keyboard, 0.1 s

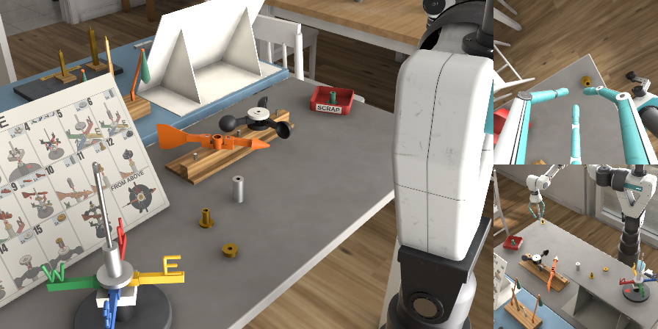R 442 643 1224, 0 100 1, -22 0 -97, 36, tips 0 -24 199, 21 12 200, -21 12 199. Base. Camera 1462, 0 55 83, 100 0 0

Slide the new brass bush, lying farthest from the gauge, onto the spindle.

> d3 f3 s3 x1
